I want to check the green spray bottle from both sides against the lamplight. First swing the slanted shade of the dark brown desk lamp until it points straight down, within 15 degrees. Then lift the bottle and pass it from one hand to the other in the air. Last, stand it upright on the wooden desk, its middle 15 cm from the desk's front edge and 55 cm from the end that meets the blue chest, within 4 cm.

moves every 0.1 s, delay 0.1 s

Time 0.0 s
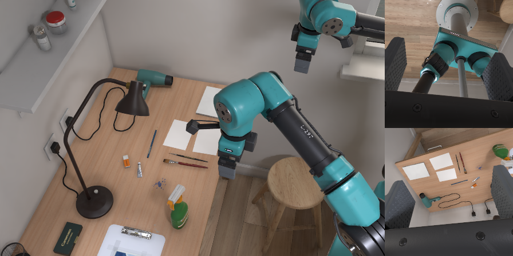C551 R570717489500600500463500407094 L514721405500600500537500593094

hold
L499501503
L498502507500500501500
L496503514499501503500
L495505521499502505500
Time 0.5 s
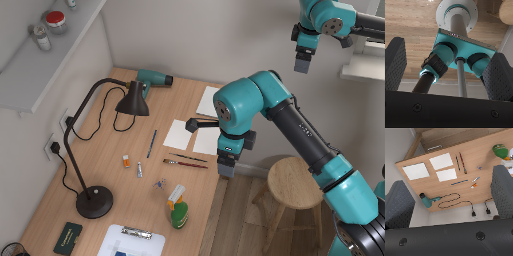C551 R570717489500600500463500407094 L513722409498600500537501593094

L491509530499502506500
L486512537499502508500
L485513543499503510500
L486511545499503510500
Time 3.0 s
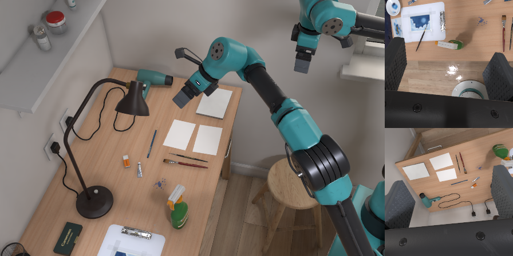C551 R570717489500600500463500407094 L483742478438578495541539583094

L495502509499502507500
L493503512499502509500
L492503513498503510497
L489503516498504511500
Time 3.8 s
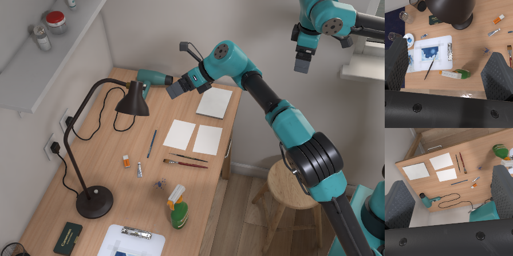C551 R570717489500600500463500407094 L474745489417556497534555576089

L483504516498504513496
L483505513499503511500
L484507512499503509500
L484505511499503508500
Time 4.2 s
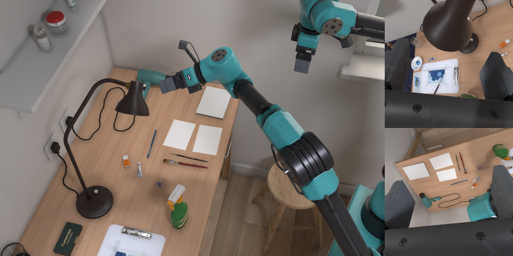C551 R570717489500600500463500407094 L466747495409541500528563573085

L483505510499502508496
L483505508499502507500
L482506507499502505500
L482506507499501504500
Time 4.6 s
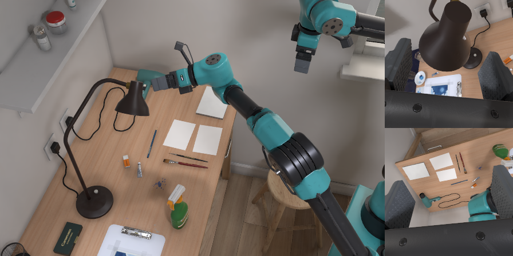C551 R570717489500600500463500407094 L458750499405530502523567570081

L483504507500501504497
L482505505500501503500
L481506502
L482506504500501501500
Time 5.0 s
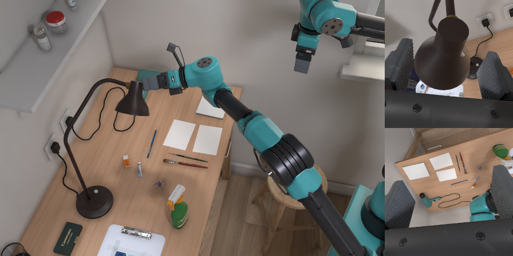C551 R570717489500600500463500407094 L450752501404526503521569570078

L483504503500501501497
L484505503
L486504502500500501500
L489503502
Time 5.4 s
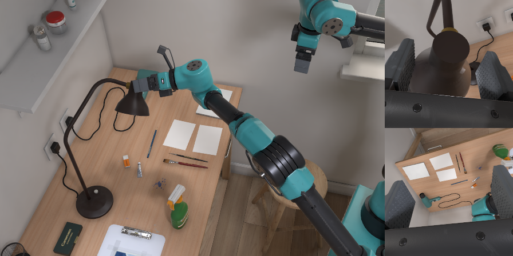C551 R570717489500600500463500407094 L443754503403525504521569569075

L490502500
L492502500
L493502500500500500497
L496501500500500500497
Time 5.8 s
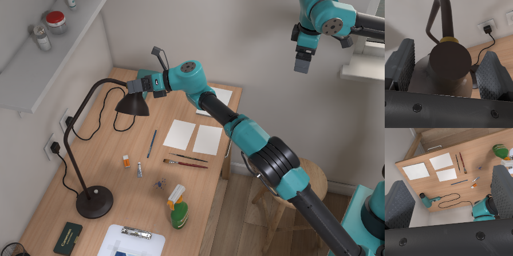C551 R570717489500600500463500407094 L439755503403525504520569569075

hold
hold
hold
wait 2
L499500500500500500494
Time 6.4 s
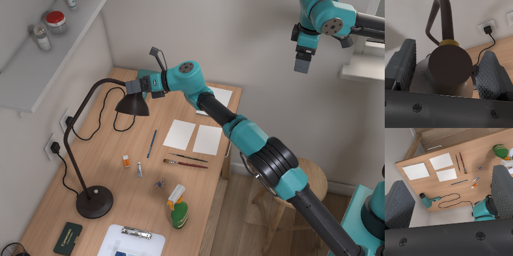C551 R570717489500600500463500407094 L438755503403525504520569569072

hold
L500500500500500500494
hold
L500500500500500500494
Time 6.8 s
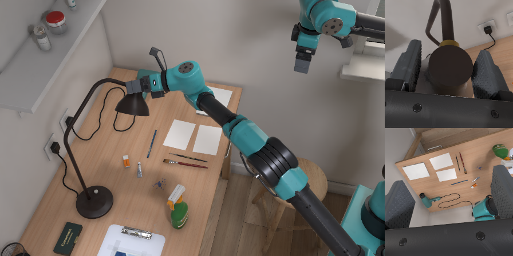C551 R570717489500600500463500407094 L438755503403525504520569569061

hold
L500500500500500500494
hold
L500500500500500500494
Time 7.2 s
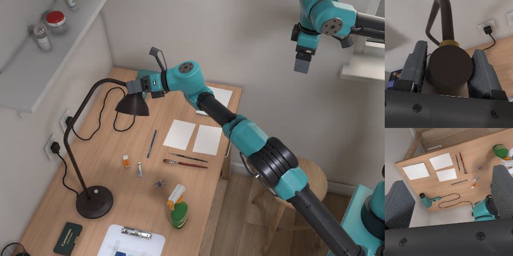C551 R570717489500600500463500407094 L438755503403525504520569569049

hold
L500500500500500500494
hold
hold
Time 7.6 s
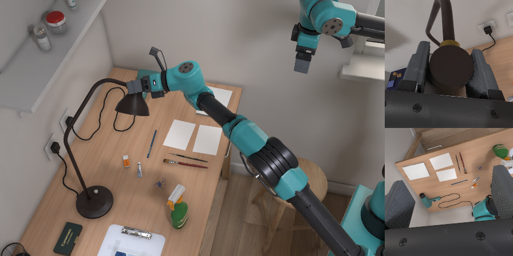C551 R570717489500600500463500407094 L438755503403525504520569569043

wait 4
L500501500502500500500
L500501500504500499500
L500501500507500498500
L500501500509500497500
L500501500510500496500
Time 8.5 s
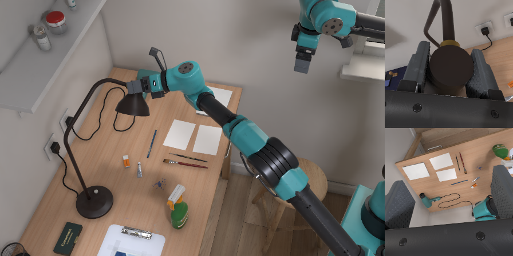C551 R570717489500600500463500407094 L438755503404526506521564574043

L500501500509500496500
L500501500509500497500
L500501500508500497500
L500501500506500497500
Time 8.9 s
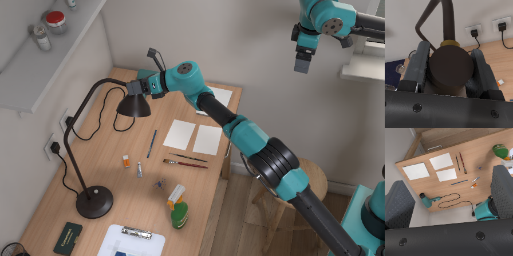C551 R570717489500600500463500407094 L438755503405529509523552582043

hold
hold
L500501500501500499500
L500500500502500499500
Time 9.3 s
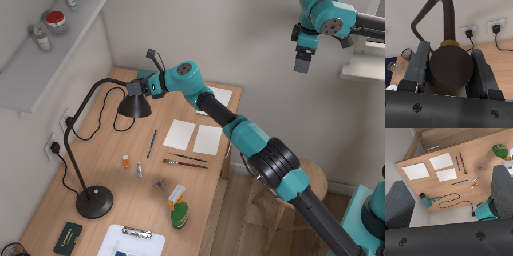C551 R570717489500600500463500407094 L438755503405529510524549584043

L500500500503500499500
L500500500505500498500
L500500500508500497500
L500500500510501496500
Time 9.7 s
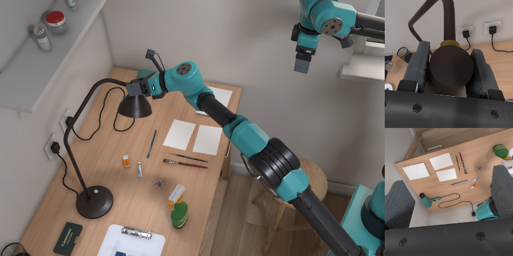C551 R570717489500600500463500407094 L438755503406531512525542587043

L500501500510501496500
L500500500510501496500
L500500500511501496500
L500501500511501496500
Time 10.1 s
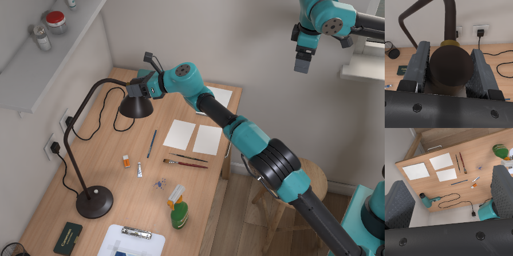C551 R570717489500600500463500407094 L438755503407532517526527593043

L499501501511501496500
L500500501511500496500
L500500500511500496500
L500500500510501496500
